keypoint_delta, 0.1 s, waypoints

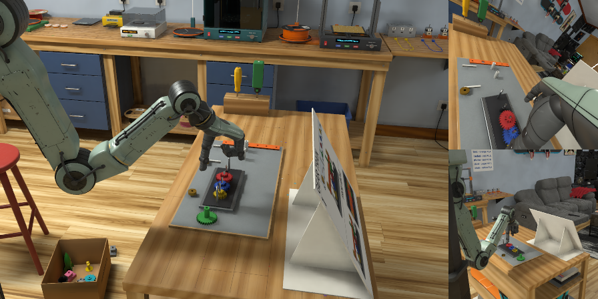R 4 621 1109, -1 100 5, 88 -2 47, 73, tips 20 -8 149, 20 116 150, 8 52 89, -13 49 79. Base. Camera 740, 1 47 88, 100 -1 0

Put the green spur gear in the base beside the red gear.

R493500479512500509493501488t500510500i500491500m500500499r500500499 B500500500
